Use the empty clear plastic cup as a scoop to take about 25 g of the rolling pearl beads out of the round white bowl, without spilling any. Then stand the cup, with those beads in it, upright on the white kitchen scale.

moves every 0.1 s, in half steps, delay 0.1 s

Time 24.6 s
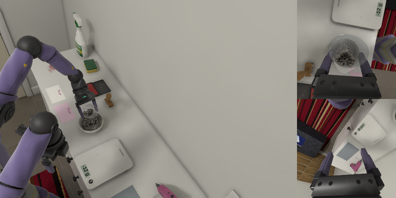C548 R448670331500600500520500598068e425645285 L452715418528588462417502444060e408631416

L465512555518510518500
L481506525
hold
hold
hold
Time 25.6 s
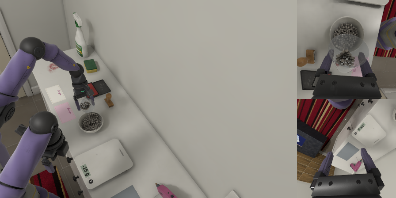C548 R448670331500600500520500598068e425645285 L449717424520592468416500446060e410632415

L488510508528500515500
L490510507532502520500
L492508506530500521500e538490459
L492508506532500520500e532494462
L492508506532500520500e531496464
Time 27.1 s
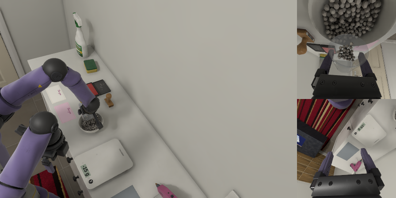C548 R448670331500600500520500598068e425645285 L448726425467578554415500447060e434641397

L503508487531500518500e528550488
L503508487529500519500e525552488
L505512487520500513500e520546490
L505516484510500506500e512536496
L506514481496500496500e498516514
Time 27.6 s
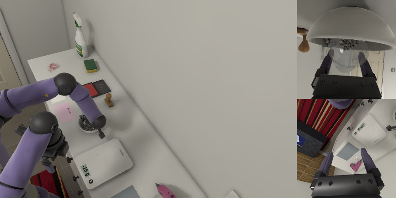C548 R448670331500600500520500598068e425645285 L450729421458561567415500447060e440653395

L508512480483500488500e487500529
L507510483474500484500e479492539
L507510483471500481500e473490545
L505508487468500480500e468486545
L502508490468500480500
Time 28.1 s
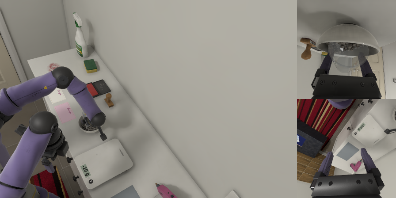C548 R448670331500600500520500598068e425645285 L453732417471583548415500447060e433651405

L499508494468500480500
L500506496471500481500
L500506496477500485500
L498506496483500488500
L497502499
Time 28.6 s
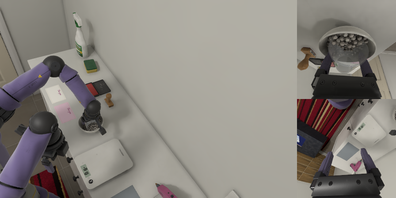C548 R448670331500600500520500598068e425646285 L454733416484595528415501447060e423650416

L496498500500500500500
L496496500
L496498500497500499500
L497500499488500493500
L498504496483500488500
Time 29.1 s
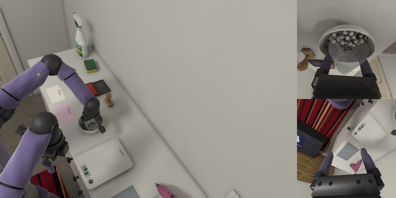C548 R448670331500600500520500598068e425645285 L454732416486597522415500447060e420650419

L498506496480500487500
L498504496483500488500
hold
L497500499
L497496499
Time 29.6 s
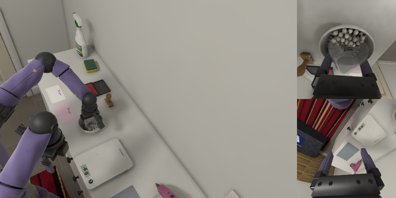C548 R448670331500600500520500598068e425646285 L454732416492599513415500447060e414653423

L497496499503500501500
L496496500
L496496500503500501500
L496496500504500503500
L496494500
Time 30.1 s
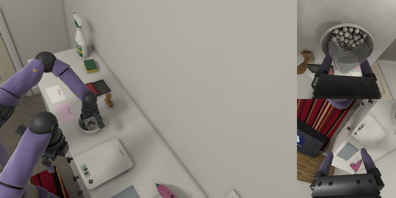C548 R448670331500600500520500598068e425646285 L454731416490598516415500447060e415652423

L496494500
L496494500
L495494503
L495492503503500501500
L493490504504500503500
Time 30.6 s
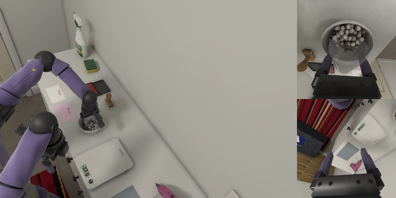C548 R448670331500600500520500598068e425646285 L453729417490598517415500447060e414651423

L493488504506500504500
L492486506
L491484509
L490484512490500494500
L487488511477500485500
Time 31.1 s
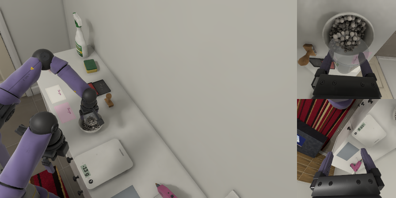C548 R448670331500600500520500598068e425646285 L452725419492599513415500447060e410650425

L488492508471500481500
L491492504471500481500
L493492504471500481500
L495492503468500480500
L495492503468500480500
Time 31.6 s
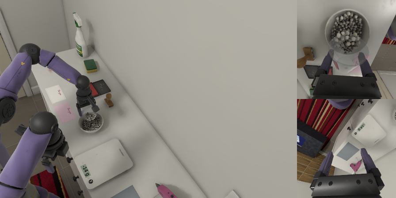C548 R448670331500600500520500598068e425646285 L450723421511598483415500447060e398648428

L495492503471500481500
L496494500471500481500
L497494499471500481500
L497496499481500489500
L496500497494500496500
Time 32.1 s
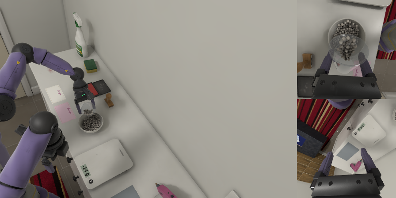C548 R448670331500600500520500598068e425646285 L450721422524589462416500447060e391650430

hold
hold
L497500499
hold
hold
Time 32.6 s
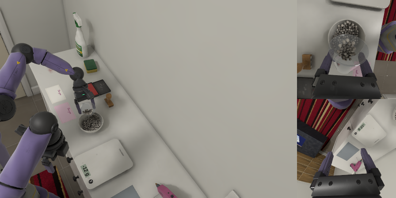C548 R448670331500600500520500598068e425646285 L450721422525589461416500447060e391650430

hold
hold
hold
hold
hold
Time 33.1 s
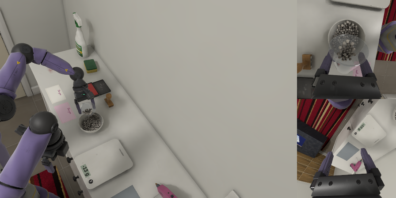C548 R448670331500600500520500598068e425646285 L450721422525589461415500447060e391650430

hold
hold
hold
L500500500503516501500
L505500502505532502500
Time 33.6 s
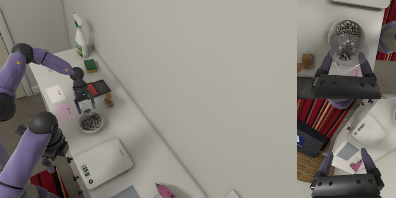C548 R448670331500600500520500598068e425646285 L451721422521590461411500454060e392651430

L509500505508536503500
L507500505508536503500
L506500504508536503500
L507500501509536500500
L507500501509536500500
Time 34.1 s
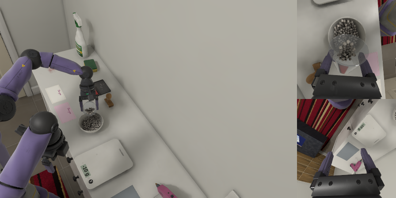C548 R448670331500600500520500598068e425646285 L454721423506592463401500484060e398658431

L507500501509536500500
L508500498511536499500
L508500498513534498500
L508500498513534498500
L507502496513536498500
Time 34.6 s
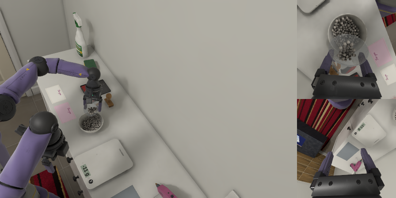C548 R448670331500600500520500598068e425646285 L457720423494596473402500522060e403667430

L506502495512534496500
L506502495513534496500
L506502495514534493500
L505502493514534493500
L505502493513532491500
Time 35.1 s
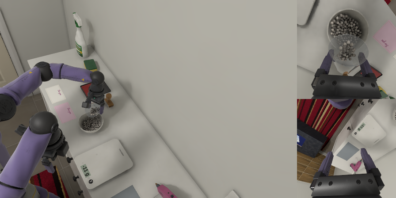C548 R448670331500600500520500598068e425646285 L460721422492599487413500550060e407671429

L505502493515532490500
L504504494516530488500
L503504492517528485500
L503504492518526482500
L501504493519526480500
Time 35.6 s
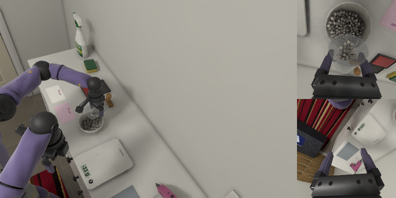C548 R448670331500600500520500598068e425646285 L462722421506600506433500574060e405669429

L499506494518522478500
L498508492519518475500
L496514493521514474500
L495520494520510472500
L492526493521504470500
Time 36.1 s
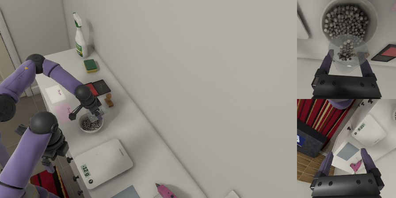C548 R448670331500600500520500598068e425646285 L462726419532592522444500583060e400661431

L488528493521500470500
L488522493521500470500
L487514491519500471500
L483514488513500480500
L482516487
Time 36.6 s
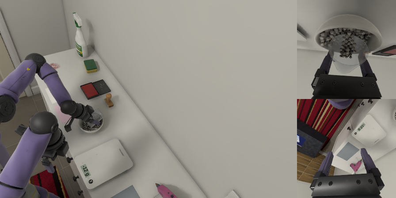C548 R448670331500600500520500598068e425646285 L459730417552578535444500583060e400662431

L485516492494500510500
L489512496485500523500
L491510495481500529500
L493510495479500530500
L493506495480500528500
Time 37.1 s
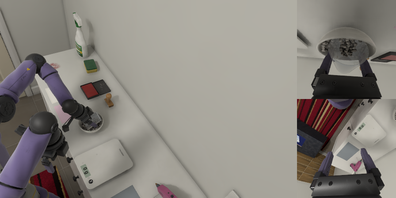C548 R448670331500600500520500598068e425646285 L457733415532592522444500583060e400662431

L494504496483500524500
L496502497486500521500
L497498499488500517500
L498494501491500513500
L500492500494500510500
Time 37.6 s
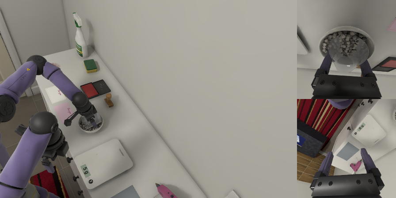C548 R448670331500600500520500598068e425646285 L457733415517598511444500583060e401664430

L500488500
L501486502502500499500
L501486502
L501484502
L504482504498500501500
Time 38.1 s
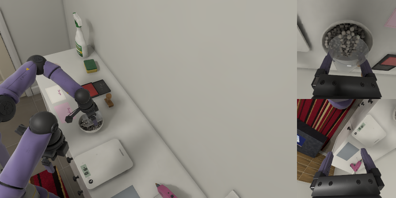C548 R448670331500600500520500598068e425646285 L458728416515598510444500583060e401663430

L508482507497500504500
L510486506493500512500
L510488506486500522500
L507490505482500527500
L504492504481500529500
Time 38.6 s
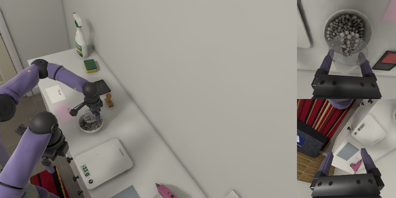C548 R448670331500600500520500598068e425646285 L461724418500600500444500583060e406670429

L502492504479500530500
L501492502479500530500
L500492500481500529500
L499494498482500531500e565508455
L496496497481500529500
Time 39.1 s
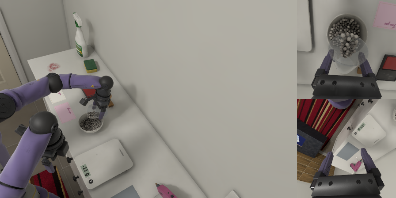C548 R448670331500600500520500598068e425646285 L462722419470593479444501583060e420680420

L496496496484502526500
L495496498491500518500
hold
L495498498501500502500
hold
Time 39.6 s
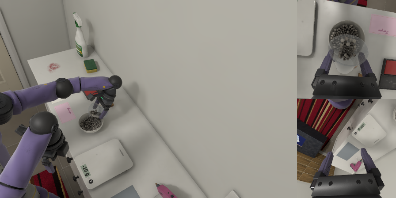C548 R448670331500600500520500598068e425646285 L463721419458586471444500583060e429676412

hold
hold
hold
hold
hold
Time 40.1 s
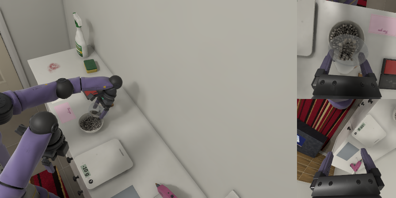C548 R448670331500600500520500598068e425646285 L463721419458586472444500583060e430676412

hold
hold
hold
L496498484493486499500
L499494471487472500500
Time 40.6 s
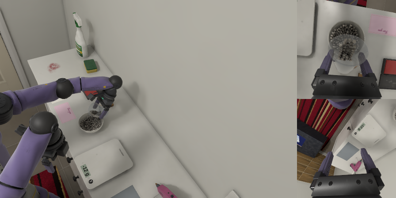C548 R448670331500600500520500598068e425646285 L463721417460585466438503578060e430676412

L501492466484468499500
L501492466484468499500
L502492463484468499500
L504494462484466499500
L506494462482466500500
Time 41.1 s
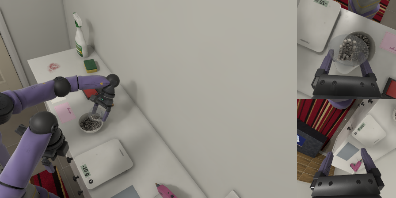C548 R448670331500600500520500598068e425646285 L466719408475578443417513554060e424678417

L506494462482466500500e478500518
L507494461484468499500
L507496461484468499500
L509496460483466497500
L509496460483466497500
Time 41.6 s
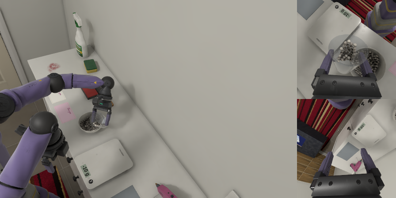C548 R448670331500600500520500598068e425646285 L469717399493569428406519527060e416678423

L509498460482466500500
L509500460482466500500
L510500462484468499500
L510500462484468499500
L511500463484466499500
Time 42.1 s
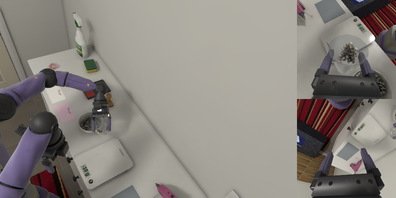C548 R448670331500600500520500598068e425646285 L473717388520556420403520490060e409676427

L511502463484466499500
L511502463483468497500
L510504466483468497500
L511504468484466499500
L511504468484466499500
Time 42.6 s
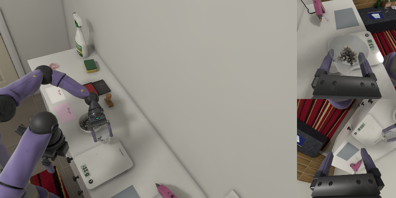C548 R448670331500600500520500598068e425646285 L477718379543545422410517460060e406675429

L510506471484468499500
L508506471484468499500
L507508474484466499500
L506510477484466499500
L503512479484468499500
